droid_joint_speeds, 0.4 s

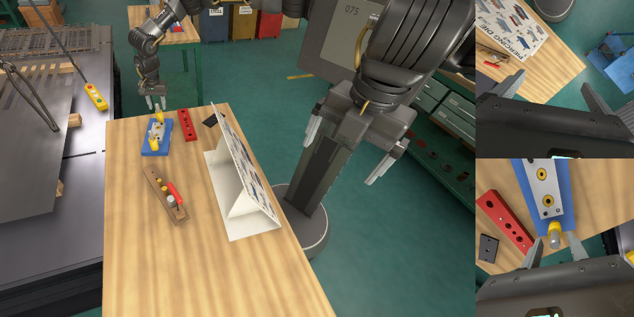R joints 74 70 -109 69 -56 7 -134, 413 -655 962, 0 0 -100, 72 -69 0, 48. L joints 122 17 -102 97 -84 30 168, 510 132 1336, -1 0 -100, 0 100 0, 110. Torso joints 941. Base. Camera 844 169 1635, -52 -40 -76, -67 74 6

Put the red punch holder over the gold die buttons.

[0.16, 0.21, 0.06, 0.45, -0.19, -0.20, 0.04, 0.44, 0.00, 0.00, 0.00, 0.01, 0.00, 0.00, 0.01, 0.00, 0.000, 0.000, 0.000, 0.000]
